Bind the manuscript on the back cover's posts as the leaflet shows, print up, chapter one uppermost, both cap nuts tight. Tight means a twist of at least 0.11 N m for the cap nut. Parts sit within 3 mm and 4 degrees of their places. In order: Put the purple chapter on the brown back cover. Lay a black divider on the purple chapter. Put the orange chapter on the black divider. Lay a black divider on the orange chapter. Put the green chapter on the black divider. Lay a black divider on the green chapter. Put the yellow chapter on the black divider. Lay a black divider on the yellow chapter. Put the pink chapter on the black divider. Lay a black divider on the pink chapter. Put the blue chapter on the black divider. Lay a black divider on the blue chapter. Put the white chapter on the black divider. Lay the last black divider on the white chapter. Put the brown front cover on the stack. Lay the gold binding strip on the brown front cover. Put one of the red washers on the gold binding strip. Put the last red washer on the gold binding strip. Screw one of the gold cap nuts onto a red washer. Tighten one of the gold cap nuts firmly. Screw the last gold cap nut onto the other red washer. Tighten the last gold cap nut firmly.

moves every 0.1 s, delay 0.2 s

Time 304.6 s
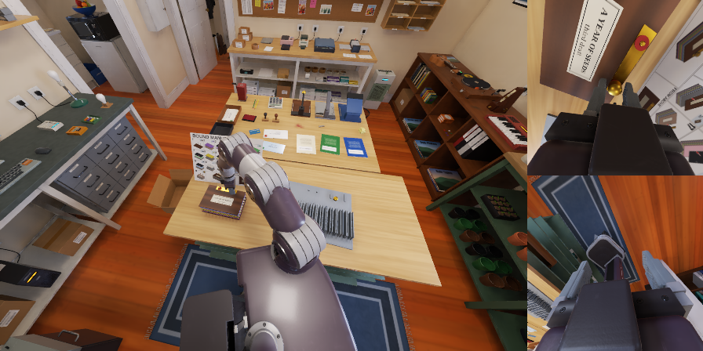C553 R596653144500600500460500408094e565541170 L457706380500600500482500598033e481594348 E580553

L501501500500442500500
L501501499500442500500
L500501499500442500500
L500500500500443500500
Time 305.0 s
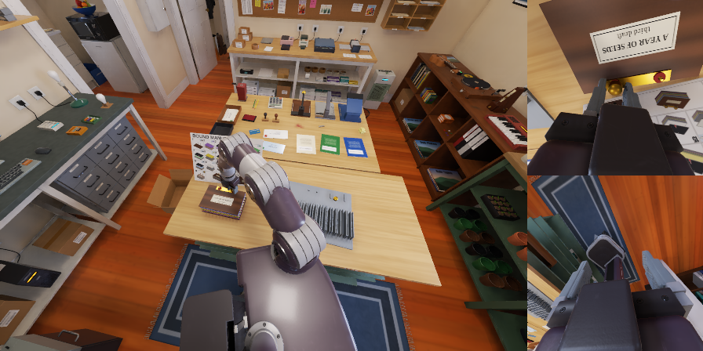C553 R596653144500600500460500408094e565541170 L457706380500600500413500549033e481594348 E580553

L501500500500449500500
L501500500500469500500
hold
L500501499
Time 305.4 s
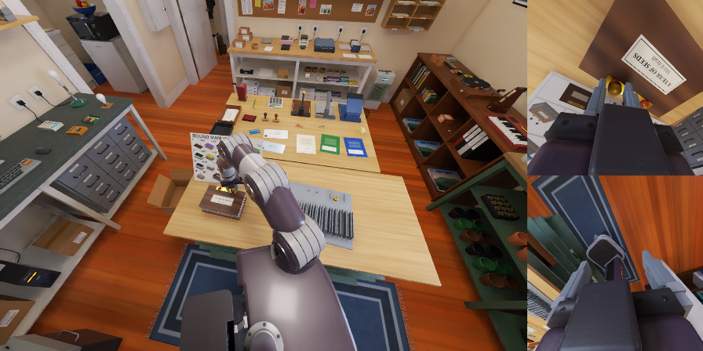C553 R596653144500600500460500408094e565541170 L457706380500600500404500473033e481594347 E580553

hold
hold
L501500500500500500467
hold
hold
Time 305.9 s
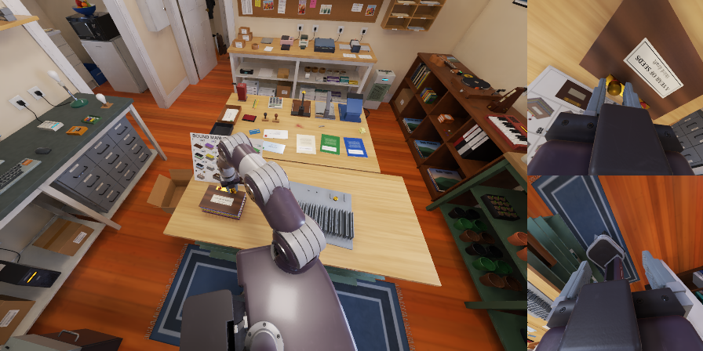C553 R596653144500600500460500408094e565541170 L457706380500600500405500469033e480594347 E580553

hold
hold
L500501499500515500500
L500501499501539500500
L501501499501554501500
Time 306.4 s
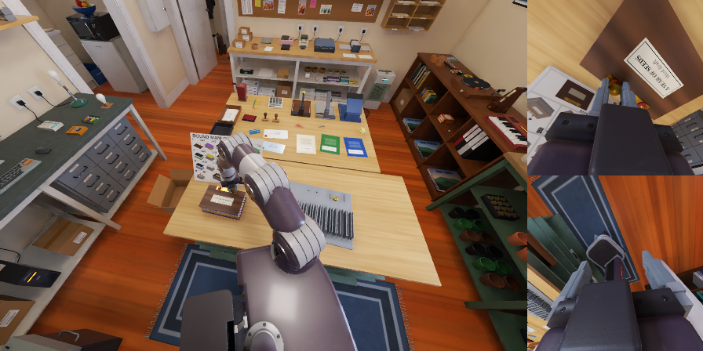C553 R596653144500600500460500408094e565541170 L457706380501600500405500469024e481594348 E580553

L501501499500557501500
L501501499500557500500
L501501499500557500500
L501501499500557500500
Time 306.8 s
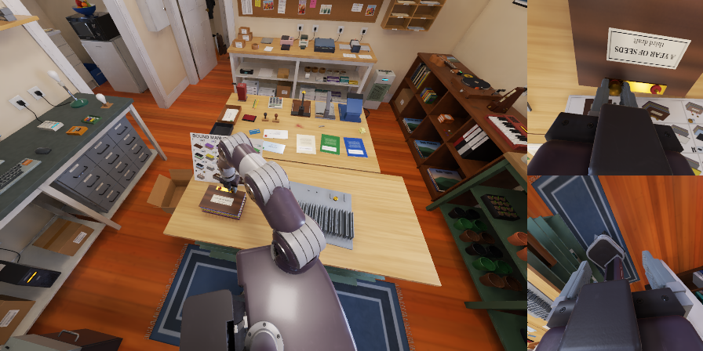C553 R596653144500600500460500408094e566541170 L457706380500600500408500540024e481594347 E580553

L501501499500557500500
L501501499500558500500
L501501499500558500500
L501501499500557500500
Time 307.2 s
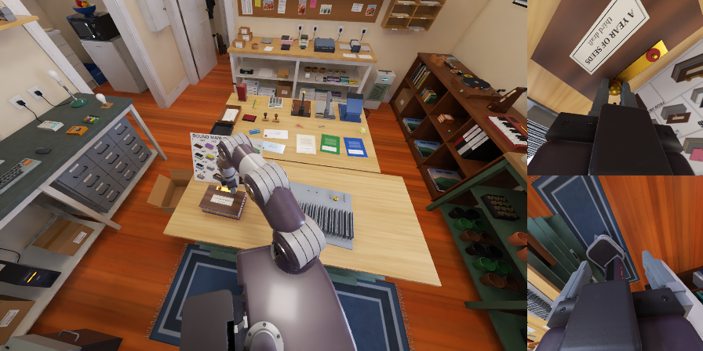C553 R596653144500600500460500408094e565541170 L456706380500600500472500596024e481594347 E580553

L501501499501558500500
L501501499501557500500
L501501498500558500500
L501501498500557500500
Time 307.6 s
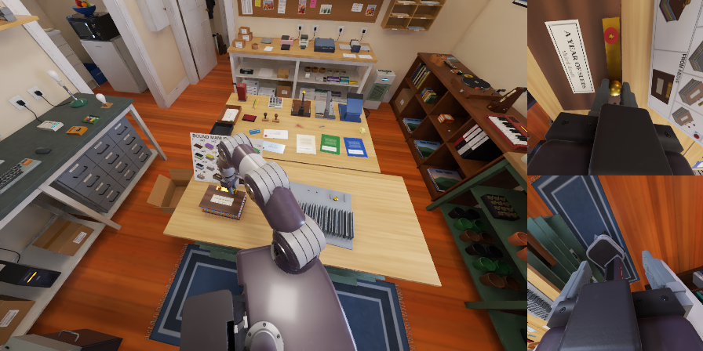C553 R596653144500600500460500408094e565541170 L456706380500600500556500583024e481594347 E580553

L501501498500557500500
L501501498500557500500
L501501498501558500500
L501501498501557500500
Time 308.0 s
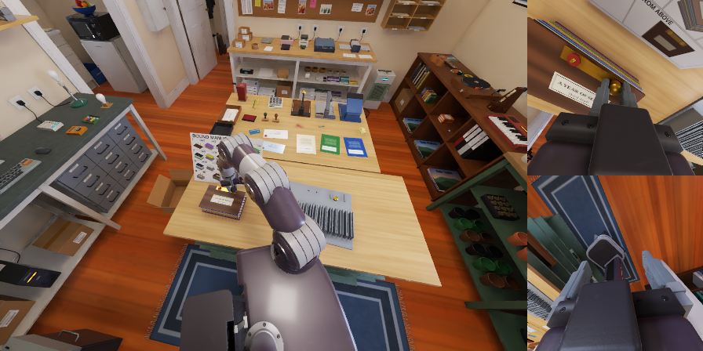C553 R596653144500600500460500408094e565541169 L456706380500600500600500509024e481594347 E580553

L500501498500558501500
L500501498500558501500
L500501498500558501500
L500501498500557501500
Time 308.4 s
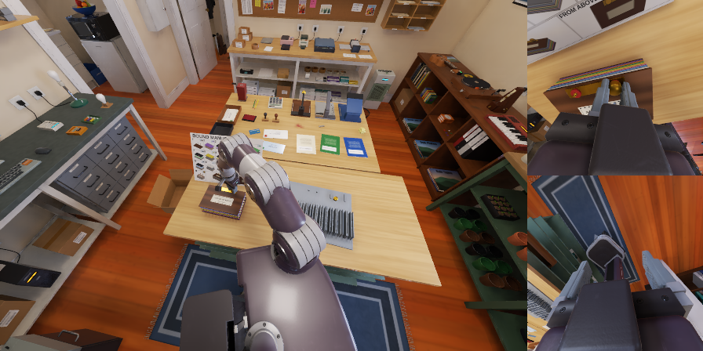C553 R596653144500600500460500408094e565541170 L457706380501600500571500429024e481594347 E580553

L500501499500557501500
L500501499501557500500
L500501499501556500500
L500501499501541501500
